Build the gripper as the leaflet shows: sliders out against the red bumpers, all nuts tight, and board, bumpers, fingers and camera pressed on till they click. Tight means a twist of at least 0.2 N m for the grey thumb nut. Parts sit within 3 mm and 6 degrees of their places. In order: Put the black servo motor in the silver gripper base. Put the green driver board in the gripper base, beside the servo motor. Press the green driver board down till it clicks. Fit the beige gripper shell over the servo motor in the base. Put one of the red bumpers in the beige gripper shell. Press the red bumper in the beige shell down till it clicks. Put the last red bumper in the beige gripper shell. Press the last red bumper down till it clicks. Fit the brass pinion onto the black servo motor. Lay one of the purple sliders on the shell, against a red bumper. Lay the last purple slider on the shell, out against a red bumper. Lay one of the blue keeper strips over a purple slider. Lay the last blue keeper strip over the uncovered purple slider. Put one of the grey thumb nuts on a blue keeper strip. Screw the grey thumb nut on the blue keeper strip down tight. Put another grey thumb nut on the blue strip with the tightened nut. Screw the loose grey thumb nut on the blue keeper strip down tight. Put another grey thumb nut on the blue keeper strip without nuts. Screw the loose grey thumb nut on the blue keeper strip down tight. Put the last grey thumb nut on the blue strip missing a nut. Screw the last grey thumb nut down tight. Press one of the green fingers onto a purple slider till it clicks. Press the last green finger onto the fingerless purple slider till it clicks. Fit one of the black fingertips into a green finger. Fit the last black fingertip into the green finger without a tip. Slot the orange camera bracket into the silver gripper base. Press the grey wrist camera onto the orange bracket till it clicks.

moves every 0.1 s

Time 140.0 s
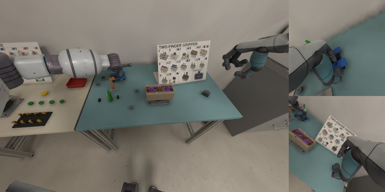C551 R595565337500600500473500596014t524534633i526582635m509554593e670531221 L448637412500600500532500405014t524467634i526421636m508445591e370550317 E511551

L500488500t500495498i501505498m500500496
L500485500t500495498i501506498m500500496
L500485500t500494498i501507498m500500496
L500488500m500500496
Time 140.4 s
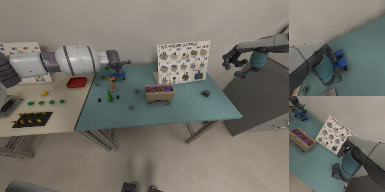C551 R595565337500600500473500596014t524534633i526582635m509554593e670531221 L448631412500600500532500405013t524467634i526420636m508446586e369548316 E511551

Lt500493497i501508497m500500496
hold
Lt501492497m501500496
hold
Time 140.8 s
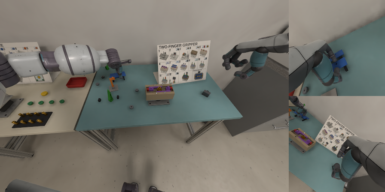C551 R595565337500600500473500596014t524534633i526582635m509554593e670531221 L448630412500600500532500405013t524467634i526421636m509445581e369548316 E511551

L503499498
L513494492500501500500m500499498
L526487485500502500500e506493506
L538482479500503500500e511492510
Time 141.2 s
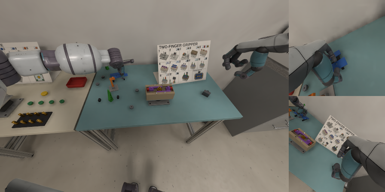C551 R595565337500600500473500596014t524534633i526582635m509554593e670531221 L455627408501600500530500405014t524467634i526421636m509444579e370547317 E511551

L545479475500503501500e516492513
R501500500 L547480473500503501500e518494514
L547480473500503501500e521493516
L547482473499504501500e524495517
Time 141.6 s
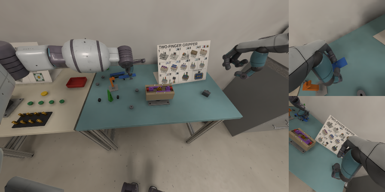C551 R595565337500600500473500596014t524534633i526582635m509554593e669531221 L474619397500600501526501403014t524467634i526421636m509444579e376544322 E511551

L548480473499504501500e527492518
L548481473500503501500e529493518
L548482472500503501500e530494518
L549483473500503501500e532496518
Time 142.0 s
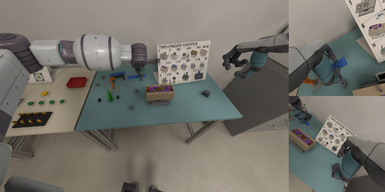C551 R595565337500600500473500596014t524534633i526582635m509554593e669531221 L494611387499600501521501402014t524467634i526421636m509444579e387542330 E511551

L548484473500503501500e535494518
L549487472500503501500e539494518
L549489472500503501500e540495517
L548492473500503501500e541497516
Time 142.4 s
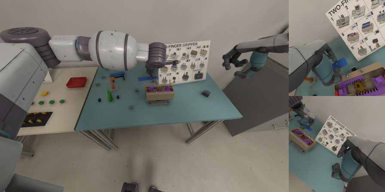C551 R595565337500600500473500596014t524534633i526582635m509554593e670531221 L513606376498600501517502401014t524467634i526421636m509444579e403540337 E511551

L545496475500503500500e539499513
L537502479500503500500e534502510
L528507484500502500500
L518514490499502501500
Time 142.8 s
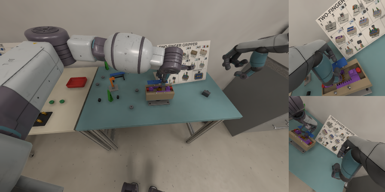C551 R595565337500600500473500596014t524534633i526582635m509554593e669531221 L527608368497600502513502401014t524467634i526421636m509444579e417540342 E511551

L510514495
L504510498
hold
hold
hold
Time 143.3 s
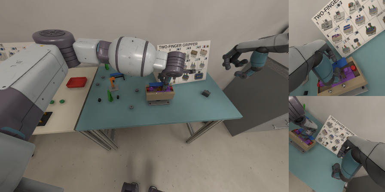C551 R595565337500600500473500596014t524534633i526582635m509554593e670531221 L529611367497600501513501401014t524467634i526421636m509444579e420543342 E511551

L499501499503501499500
L499502499505502499500
L499503499
L500504500
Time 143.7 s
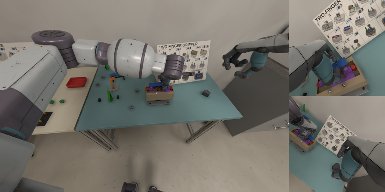C551 R595565337500600500473500596014t524534633i526582635m509554593e670531221 L529611367497600505511506401014t524467634i526421636m509444579e419543342 E511551

L500505500
L501505500
hold
L500501500
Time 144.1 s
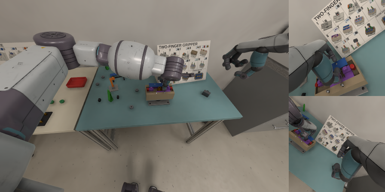C551 R595565337500600500473500596014t524534633i526582635m509554593e669531221 L529613367497600505511506401014t524466634i526421636m509444579e419544342 E511551

hold
hold
hold
L500504500e501500500
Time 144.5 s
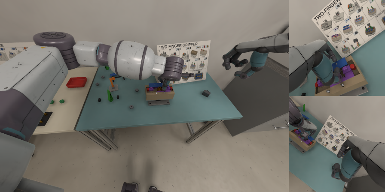C551 R595565337500600500473500596014t524534633i526582635m509554593e670531221 L529613367497600505511506401014t524466634i526421636m509444579e419544342 E511551

L500506500e501500500
L500505500
L500502500
hold
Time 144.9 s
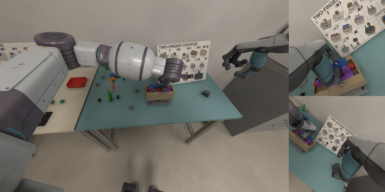C551 R595565338500600500473500596014t524534633i526582635m509554593e670531221 L529615367497600505511506401014t524466634i526420636m509444579e420545342 E511551

hold
Lt500496498i501504498
Lt500500501i500501500
Lt500501500i500499500
hold
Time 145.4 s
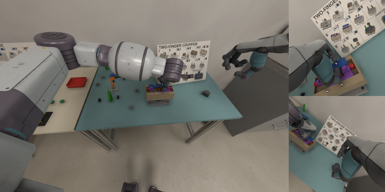C551 R595565338500600500473500596014t524534633i526582635m509554593e670531221 L529615367498600505511506401014t524467634i526420636m509444579e420545342 E511551

Lt500502500i500498500
L499498500t500502500i500498500
L495487501500502500500t500506501i499494500m500500501
L490474502500505500500t500509501i499493499m500501506
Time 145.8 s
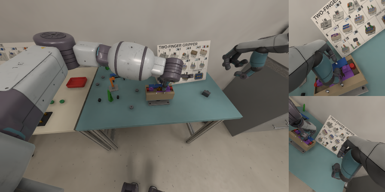C551 R595565337500600500473500596014t524534633i526582635m509554593e669531221 L528614367497600505510505401018t524469634i526417636m509444579e418544342 E511551

L477466504500508499500t500505499m500502509e465478491
L465466506499511499500t500500499m500502509e450476485
L457468507499512499500m499500507e440479479
L455470508498513500500t500498500m499499505e439484475
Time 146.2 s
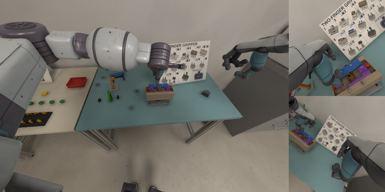C551 R595565337500600500473500596014t524534633i526582635m509554593e669531221 L517600369499600505496505400024t524473633i525412635m509447589e401535336 E511551

L454471509498513500500e440486471
L454473508498512500500m500500502e442487468
L454473508498512499500
L454473508498513499500
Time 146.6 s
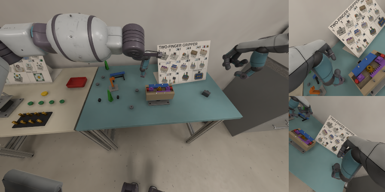C551 R595565338500600501473500596014t524534633i526582635m509554593e669531221 L498589372500600504479504402023t524472634i525412635m508446593e378530324 E511551

L453474509498513500500
L453475509498513500500e456492462
L453475509498512500500
L453475509499512500500
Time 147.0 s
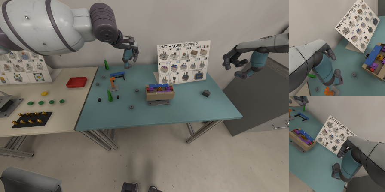C551 R595565337500600500473500596014t524534633i526582635m509554593e670531221 L479578375500600502461502408023t524472634i525412635m508446593e360527308 E511551

L453475508499512500500
L453476508498513500500
L456478508498512500500
L462481508498510500500e484497478
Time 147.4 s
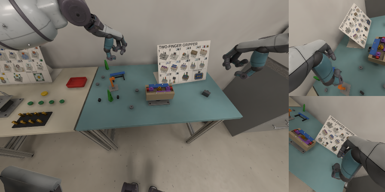C551 R595565337500600501473500596014t524534633i526582635m509554593e670531221 L461568378501600501446501416023t524472634i525412635m508446593e349528295 E511551

L477489505499506500500
L491495502
hold
hold
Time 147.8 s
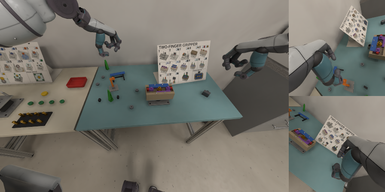C551 R595565337500600500473500596014t524534633i526582635m509554593e670531221 L454565379501600500441501419023t524472634i525412635m508446593e347528291 E511551

hold
B500499501
B501495504
B502492506
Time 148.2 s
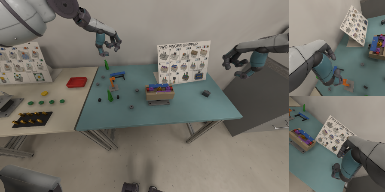C551 R595565337500600500473500596014t524534633i526582635m509554593e670531221 L455565379501600500441501419023t524472634i525412635m508446593e347528292 E511551

B502494505
hold
hold
hold
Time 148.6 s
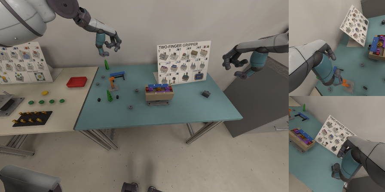C551 R595565337500600500473500596014t524534633i526582635m509554593e669531221 L454565379501600500441500419023t524472634i525412635m508446593e346528291 E511551

hold
hold
hold
hold
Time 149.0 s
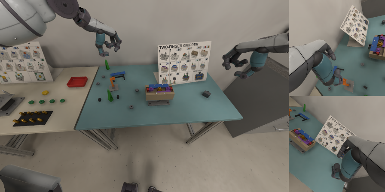C551 R595565337500600500473500596014t524534633i526582635m509554593e669531221 L454565379501600500441501419023t524472634i525412635m508446593e347528292 E511551

hold
hold
L497511510500495500500t500501500i500499500
L496522522500489500500
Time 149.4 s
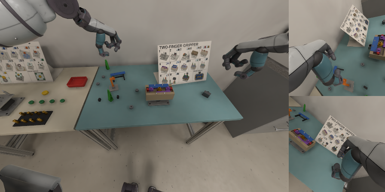C551 R595565338500600500473500596014t524534633i526582635m509554593e670531222 L454566381501600500443501418023t524472634i525411635m508446593e347528292 E511551

L494532531500485500500
L493535536500483500500
L492539537500482500500
L493539537501482500500e515507519
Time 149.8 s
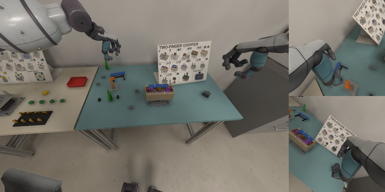C551 R595565337500600500473500596014t524534633i526582635m509554593e669531221 L451580394501600499463499407024t524473634i525411635m508446593e351531298 E511551

L493539537502481500500e514507518
L493540537502481501500e517508520
L493542536501481501500e518512521
L493539537501482501500e520512521
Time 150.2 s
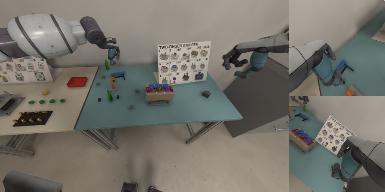C551 R595565338500600501473499596014t524534633i526582635m509554593e669531221 L448596409501600499488499401024t524473634i525411635m508446593e358535306 E511551

L492543535501481501500e522515522
L493540535501481500500e523514522
L493543532501482500500e524516522
L494540530501483501500e524517520
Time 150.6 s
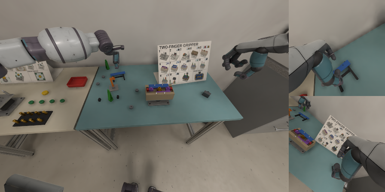C551 R595565337500600500473500596014t524534633i526582635m509554593e670531221 L445613422502600498514498401024t524473634i525411635m508446593e367540315 E511551

L496535523502485501500e522515517
L497531515501488501500e518513513
L498519507501493501500
L499507503
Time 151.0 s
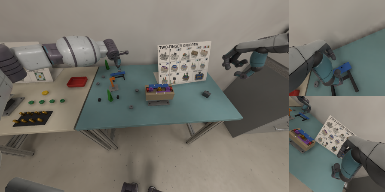C551 R595565338500600500473500596014t524534633i526582635m509554593e669531221 L444625429501600499530498405024t524473634i525411635m508446593e374546320 E511551

hold
hold
hold
L500511500
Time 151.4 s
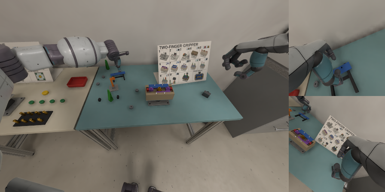C551 R595565338500600500473500596014t524534633i526582635m509554593e670531221 L443626429501600499530499405024t524473634i525411635m508446593e374546321 E511551

L500521500
L500527499
L500522501
L500518500
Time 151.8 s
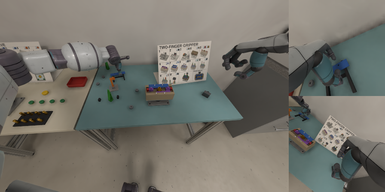C551 R595565338500600500473500596014t524534633i526582635m509554593e670531221 L443635429501600499530499405024t524473634i525411635m508446593e375550321 E511551

L501513500e502503501
hold
hold
L499500500
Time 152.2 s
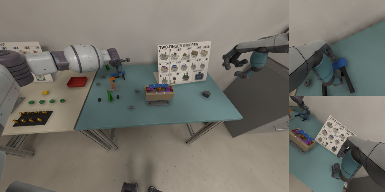C551 R595565337500600500473500596014t524534633i526582635m509554593e669531221 L444638429501600500530499405024t524473634i525411635m508446593e376551321 E511551

hold
hold
hold
Lt500498500i500502500
Lt500495500i501505500
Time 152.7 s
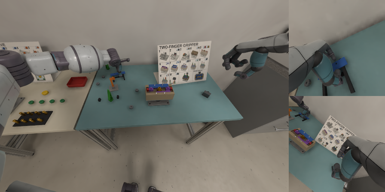C551 R595565337500600500473500596014t524534633i526582635m509554593e669531221 L443638429501600500530499405024t524473634i525411635m508446593e376551321 E511551

hold
Li501505500
Lt500498500i500505500
Li500505500
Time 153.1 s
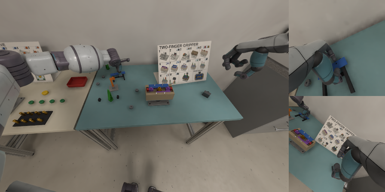C551 R595565337500600500473500596014t524534633i526582635m509554593e670531221 L443638429501600499530499405016t524468634i526417635m508446593e376551321 E511551

Lt500498500i501505500
Lt500497500i501505500
Lt500500499i500501499
L500497500t500498498i500503498m500500498
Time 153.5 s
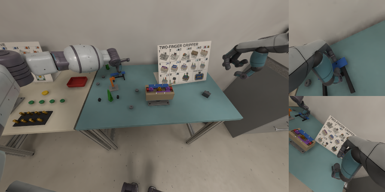C551 R595565338500600500473500596014t524534633i526582635m509554593e669531221 L443638429501600500530499405014t524467634i526421636m508446593e376551321 E511551

L500494500m500500496
L500489500t500496499i500504499
L501487500t500496499i501505499m500500496
L501485500t500495498i501506498m500500496
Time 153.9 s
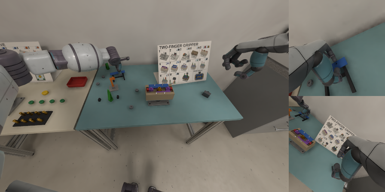C551 R595565337500600500473500596014t524534633i526582635m509554593e670531221 L443634429501600500530499405013t524467634i526420636m508446589e375550321 E511551

L500486500t500494498i501507498m500500496
L500490500t500493497i501508497m500500496
hold
L500500500t501492497m500500496
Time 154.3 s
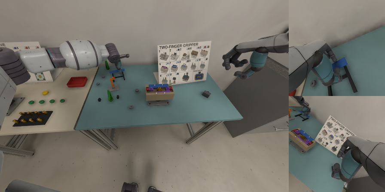C551 R595565338500600500473500596014t524534633i526582635m509554593e670531221 L444630429501600500530499405013t524466634i526420636m508446584e375548321 E511551

hold
hold
L506497493500508500500m500499498e494495496
L512494487500516500500e490493493
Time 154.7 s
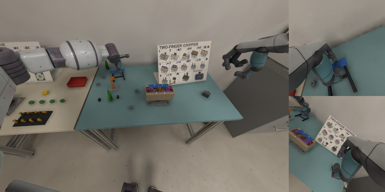C551 R595565337500600500473500596014t524534633i526582635m509554593e669531221 L444630428501600499527499404013t525466634i526420636m508446580e374548320 E511551

L515491483501520500500e486493490
L515491483500520500500
L516493483500520500500
L516492484500520499500
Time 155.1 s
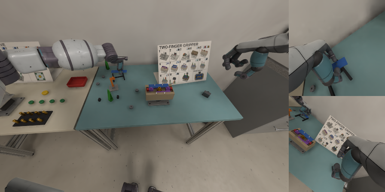C551 R595565337500600500473500596014t524534633i526582635m509554593e670531221 L451626422500600500499500400014t525466634i526420636m508445579e369545317 E511551

L516493483500520499500
L515492483499520499500
L515492483499520500500e494493495
L516492484500520500500e495492496
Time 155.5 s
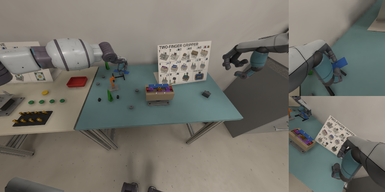C551 R595565337500600500473500596014t524534633i526582635m509554593e670531221 L457624415500600500472500404014t525466634i526420636m508445579e366544314 E511551

L516492484500520499500e495493496
L516494483499520499500
L515492483499520499500
L516492483500520499500
